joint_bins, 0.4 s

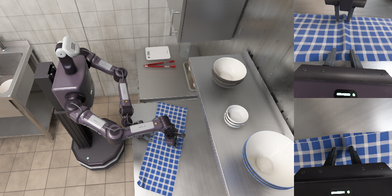R joints 85 40 -88 55 -70 -14 -57, 681 -368 866, 32 -12 -94, -36 -93 0, 35. L joints 71 -19 -99 64 -26 -58 -65, 525 -306 867, 78 -35 -53, -41 -91 0, 36. Torso joints 669. Camera 463 -913 2172, 3 59 -81, 100 -8 -2

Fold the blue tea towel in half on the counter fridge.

128 128 128 128 128 128 128 79 128 128 128 128 128 128 128 73 128
